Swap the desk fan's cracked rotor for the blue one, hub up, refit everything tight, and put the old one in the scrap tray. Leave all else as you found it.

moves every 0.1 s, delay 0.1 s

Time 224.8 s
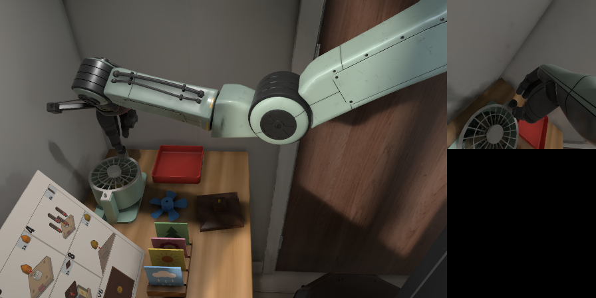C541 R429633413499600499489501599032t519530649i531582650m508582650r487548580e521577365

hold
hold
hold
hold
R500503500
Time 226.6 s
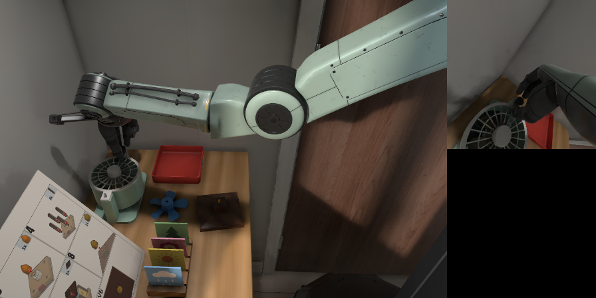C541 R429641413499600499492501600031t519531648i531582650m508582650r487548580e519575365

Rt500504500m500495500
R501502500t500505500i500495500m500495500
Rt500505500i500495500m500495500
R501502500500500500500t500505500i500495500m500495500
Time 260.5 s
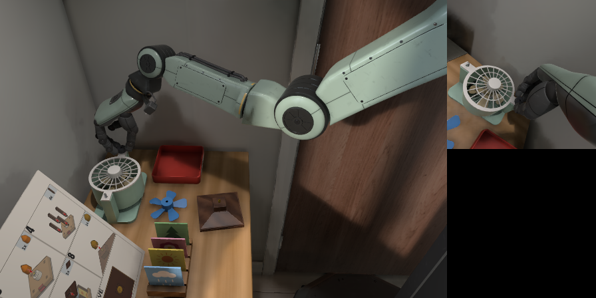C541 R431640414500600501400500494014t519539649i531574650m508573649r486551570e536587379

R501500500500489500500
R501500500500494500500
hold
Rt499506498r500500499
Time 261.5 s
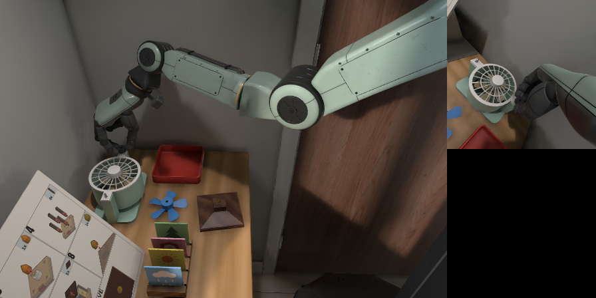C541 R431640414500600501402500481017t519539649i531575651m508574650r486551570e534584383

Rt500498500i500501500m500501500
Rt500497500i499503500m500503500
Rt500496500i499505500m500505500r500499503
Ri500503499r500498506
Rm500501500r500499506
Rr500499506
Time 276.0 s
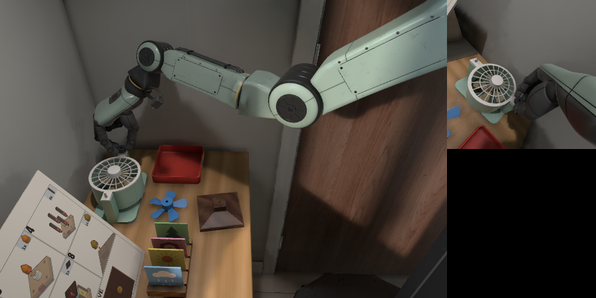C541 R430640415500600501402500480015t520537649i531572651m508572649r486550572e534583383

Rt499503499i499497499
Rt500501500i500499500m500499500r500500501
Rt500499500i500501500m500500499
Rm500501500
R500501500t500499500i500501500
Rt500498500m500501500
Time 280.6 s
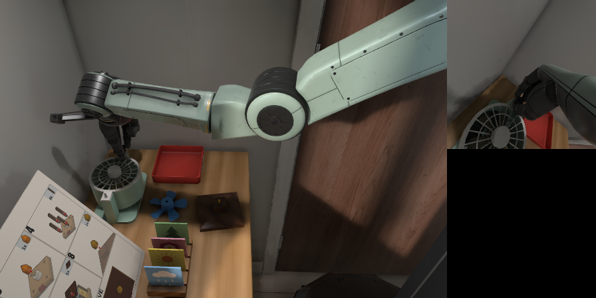C541 R429640413499600499492501600016t520537649i531573650m508572650r486548579e520576365

Rt500505499i500498499r500500496
R500500501500497500500r500501497
R500500501500492500500
R500500500500488500500
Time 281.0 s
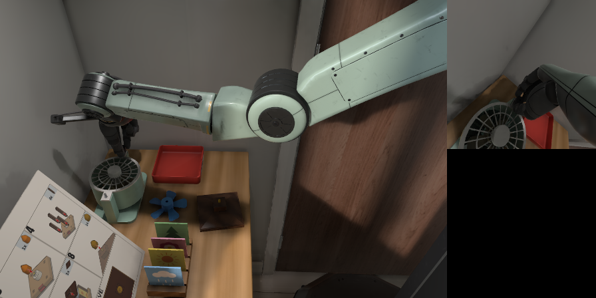C541 R429640413499600499489501599015t520538649i531573650m508571650r486549574e521577365

R501500500500486500500
R500500500500483500500r500500499
R500500500500481500500
R501500501500479501500
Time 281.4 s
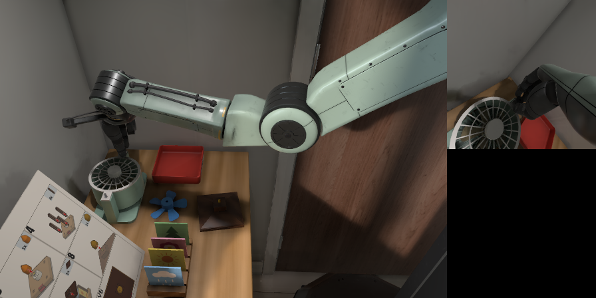C541 R430640413500600499465501594015t520538649i531573650m508572650r486549573e526583365

R501500501500478501500
R500500500500477500500t500506498m500497499
R500500500499475500500r500501499
R500500501499475500500
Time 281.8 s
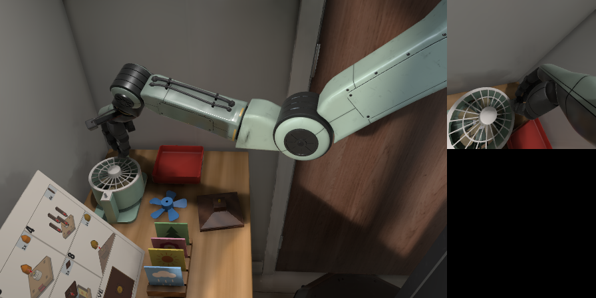C541 R430640413500600499435501576014t520539649i531574650m508572650r486549573e533589367

R500500501500475500500r500501499
R500500500500475500500r500500499
R500500500500474501500
R500500500499475501500
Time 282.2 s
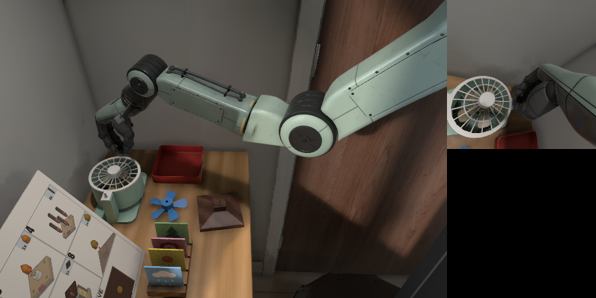C541 R430640414501600500411501545014t520539649i531574650m508571650r486550572e537591371

R500500500499476500500
R500500500500478500500
R500500500500479500500
R501500500500480500500
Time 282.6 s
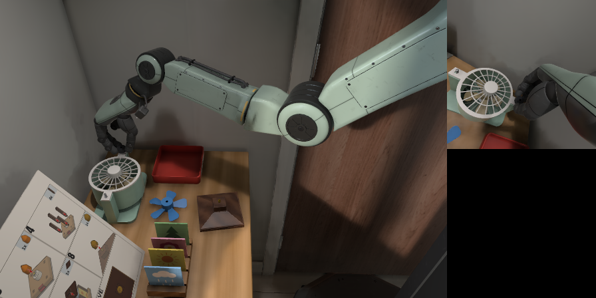C541 R431640414501600500401501511014t520539648i531574650m508571650r486550571e537589377

R501500500500482500500
R500500500500485500500
R500500500499488500500
R501500500499492500500
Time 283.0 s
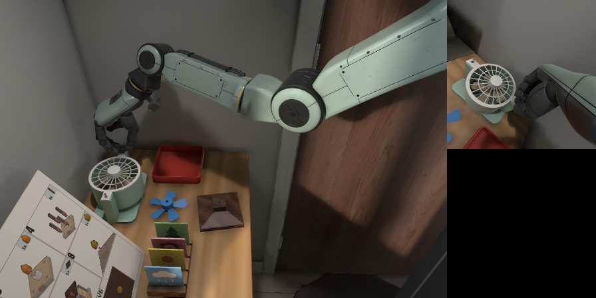C541 R431640415500600501401500485014t520539648i531574650m508571650r486550571e535585382

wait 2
Rt500503499m500498499
Rt500501500i500499500m500499500
Rt500499500i500501500m500501500
hold
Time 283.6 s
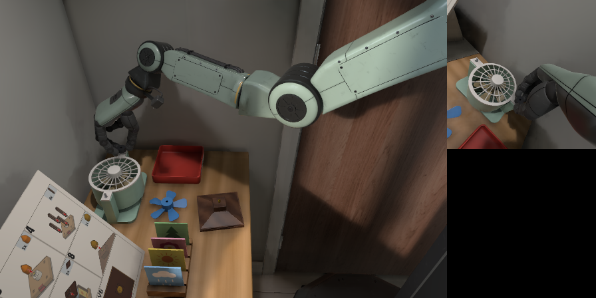C541 R431640415500600500402500480016t520538649i531575650m508573650r486550571e534583383

Rt500499500i500501500m500501500
Rt500499500i500501500m500501500
Rt500496500i500504500m500504500
Rm500504500
Ri500502500m500504500
Rm500503500r500499502
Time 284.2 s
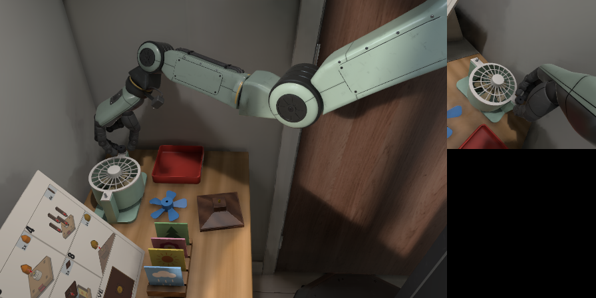C541 R431641415501600500402500480024t520534648i531579650m508577650r486550571e534583383

Rr500499505
Rr500499506
Rr500499505
Ri499500500r500500503
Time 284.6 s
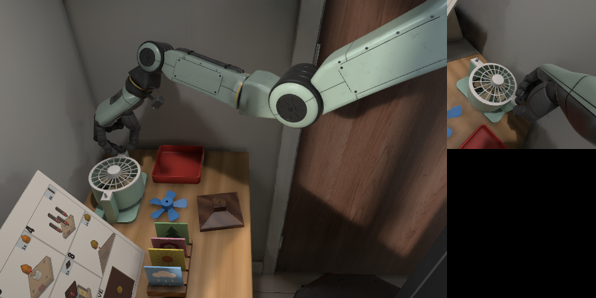C541 R431641415500600500402500480026t520534648i531579650m508579650r486549577e534583383

Rr500500502
R500500500500501500500
R500500500500508500500
R500500500500515500500
R500500499500520500500
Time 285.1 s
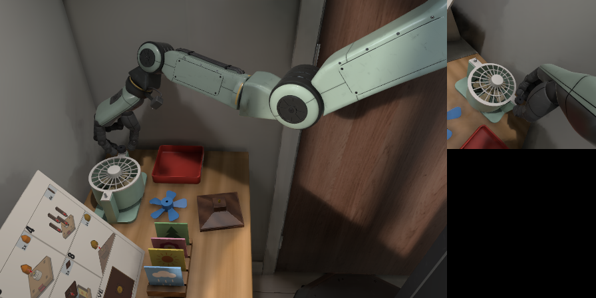C541 R431641415501600500401500485026t520534648i530579650m508579650r486549579e534584382

R500500499500524500500
R500500499501527500500
R499500499501529500500
R499500499500529500500
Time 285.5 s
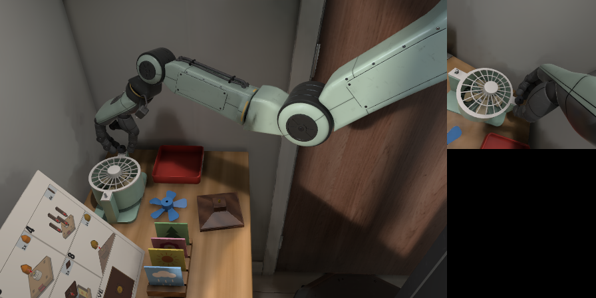C541 R431641414500600499402501521026t520534648i530579650m508579650r486549579e538590376

R499499499501529500500
R500500499501530500500
R499501499501530500500
R499501499501530500500
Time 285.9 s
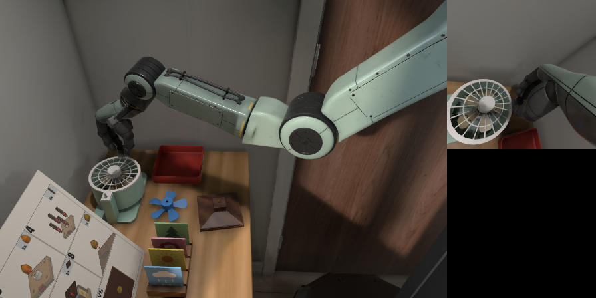C541 R430640414499600499422500562026t520534648i530579650m508579650r486549579e537591370

R499499499500531500500
R499499499500531500500
R499499499501529499500
R500499500501526499500
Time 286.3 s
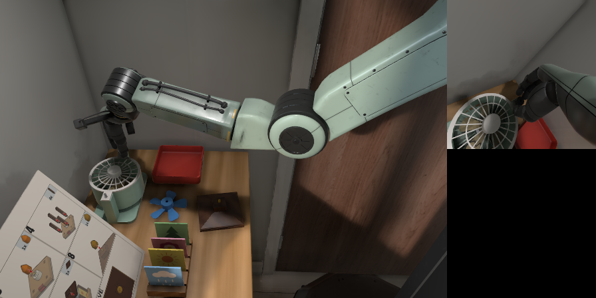C541 R429640413498600499458500591026t520534648i530579650m508579650r486549579e529586366

R500499500500521499500
R500500500499515499500
R500499500499508499500
R500499500
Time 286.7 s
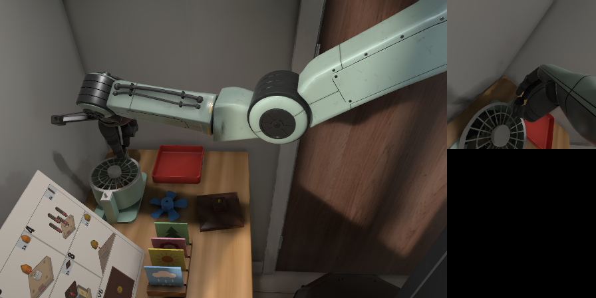C541 R429640413498600499490501599026t520534648i530579650m508579650r486549579e520576365

hold
hold
R501500500t500502500i500498500m500497500
R503501500t500504500i500495500m500495500
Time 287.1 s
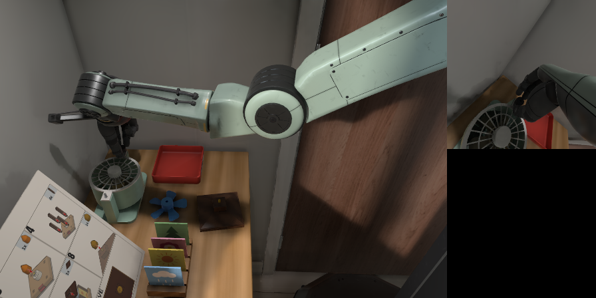C541 R429640413499600499492501600026t520534648i530579650m508579650r486549579e519575365

Rt500504500m500495500
Rt500504500i500495500m500495500
Rt500504500i501500500m500495500
Rt500499500m500495500
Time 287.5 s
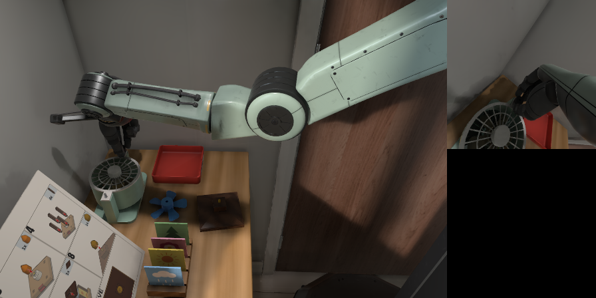C541 R430640413499600499492501600017t520538649i531574650m508573650r486549579e520576365

Ri500501500m500494500
Rt500503499i499497499m500499499
R500500499500499500500t500506499m500499498r500500498
R500500499500495500500r500500496
R500499500500491500500t500504499m500498499
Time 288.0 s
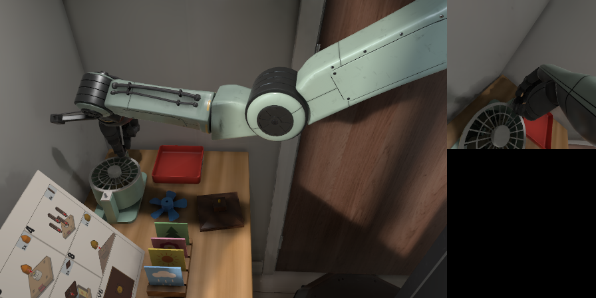C541 R430640413499600499491501600015t520538649i531574650m508570650r486549579e520576365

R500499500500487500500r500500497
R500500500500484501500r500501498
R500500500500482501500r500501498
R500500500499481500500
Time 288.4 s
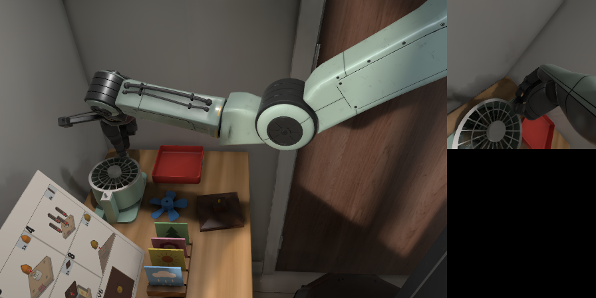C541 R430640413499600499473501596015t519539648i531574650m508571650r486549575e526582365

R500500500499479500500
R500500500500477500500i500497499
R500500500500476501500t500504499r500500499
R500500500499475501500
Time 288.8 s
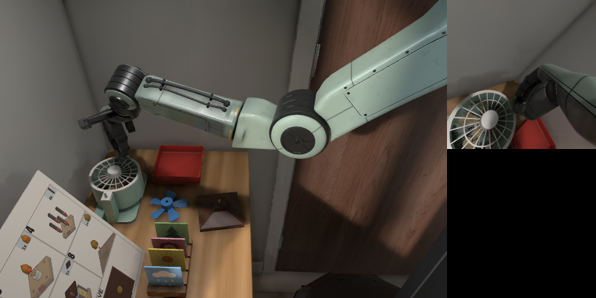C541 R430640414500600499443501582014t519539648i531574650m508571650r486550573e532588367

R501500500499475500500t501505499r500501498
R500500500500475500500
R500500500500475500500
R500500500500475500500
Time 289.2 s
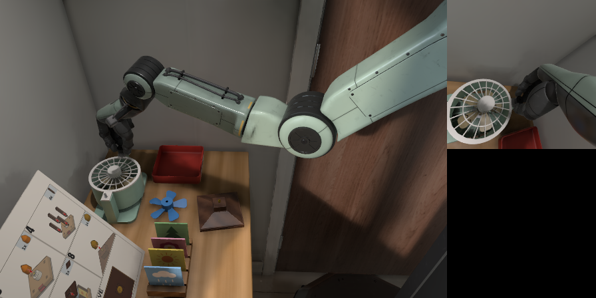C541 R430640414501600499416501555014t519539648i531574650m508571650r486550571e537591371

R500500500500475500500
R500500500499476500500
R500500500499478500500
R501500500500480500500
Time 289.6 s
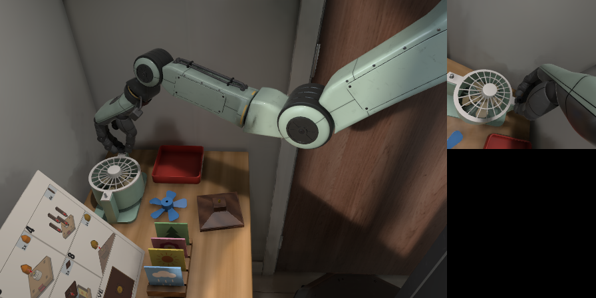C541 R431640414502600499402502519014t519539648i531574649m508571650r486551571e537589376

R501499500500482500500
R500500500499483500500
R500500499499486500500
R501499499500489500500
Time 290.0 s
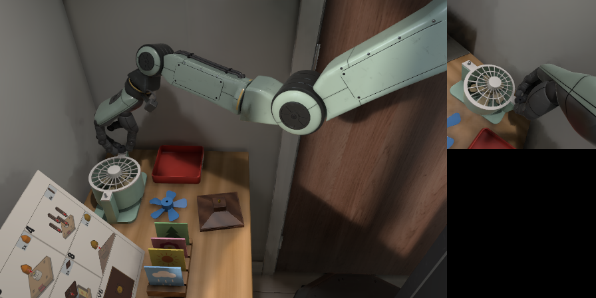C541 R431640415502600500400502490014t520539648i531574649m508571650r486551571e534584381

R501500500500494500500
R500500499
hold
hold
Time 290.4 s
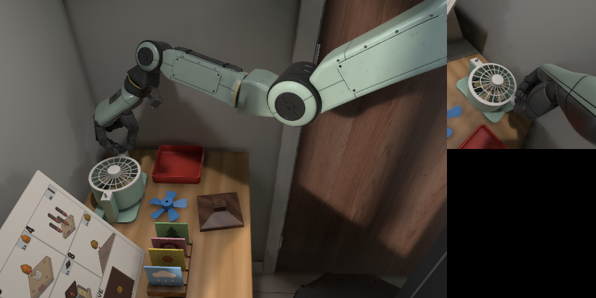C541 R431640415502600500402501480014t519539648i531574649m508571650r486551571e533582383

Rt500503500m500499500
Rt500501500i500499500
Rt500500499i500501500m500501500
Rt500499500
Rt500499500i500501500m500501500
Rt500499500i500501500m500502500
Rt500497500i500503500m500504500
Ri500504500m500505500
